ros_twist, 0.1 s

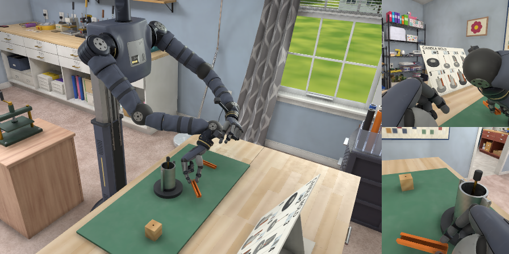R 597 -300 60, 33 -41 -85, -72 -69 6, 5, tips 15 32 124, 15 60 126, 7 45 65, -10 41 58, -21 40 53. L 623 -69 130, -9 -80 -59, -77 43 -47, 14, tips 15 -26 124, 15 -67 126, 6 -44 74, -10 -40 66, -21 -39 60. Base. Camera 1048 -1184 814, -41 78 -47, 88 48 3

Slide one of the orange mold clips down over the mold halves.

right_twist: {linear: {x: 0.000, y: 0.000, z: 0.000}, angular: {x: 0.00, y: 0.00, z: 0.00}}
right_gripper: {position: 0.000}
right_thumb: {thumb_x: 0.000, thumb_y: 0.000, thumb_z: 0.000}
right_index: {index_x: 0.000, index_y: 0.000, index_z: 0.000}
right_middle: {middle_x: 0.000, middle_y: 0.000, middle_z: 0.000}
right_ring: {ring_x: -0.008, ring_y: 0.011, ring_z: -0.011}
right_little: {little_x: 0.000, little_y: 0.000, little_z: 0.000}
left_twist: {linear: {x: 0.000, y: 0.000, z: 0.000}, angular: {x: 0.00, y: 0.00, z: 0.00}}
left_gripper: {position: 0.014}
left_thumb: {thumb_x: 0.000, thumb_y: 0.000, thumb_z: 0.000}
left_index: {index_x: 0.000, index_y: 0.000, index_z: 0.000}
left_middle: {middle_x: 0.000, middle_y: 0.000, middle_z: 0.000}
left_ring: {ring_x: 0.000, ring_y: 0.000, ring_z: 0.000}
left_little: {little_x: 0.000, little_y: 0.000, little_z: 0.000}
cmd_vel: {linear: {x: 0.000, y: 0.000}, angular: {z: 0.00}}
